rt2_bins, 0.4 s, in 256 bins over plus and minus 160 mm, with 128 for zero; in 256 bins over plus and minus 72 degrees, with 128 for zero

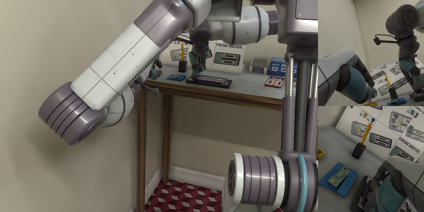R 610 251 839, 2 1 -100, 98 -21 1, 2, tips 24 42 133, 27 75 136, 9 54 93. L 519 407 887, 88 -31 -36, -41 -10 -91, 0, tips 22 -45 154, 25 -71 155, 9 -55 93. Base. Camera -818 214 1254, 92 13 -37, 15 -99 3

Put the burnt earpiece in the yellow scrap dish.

0 128 128 129 128 128 128 255 128 129 128 129 126 128 128 128 128 128 128 128 128 128 128 254 128 128 128 128 128 128 128 128 128 128 128 128
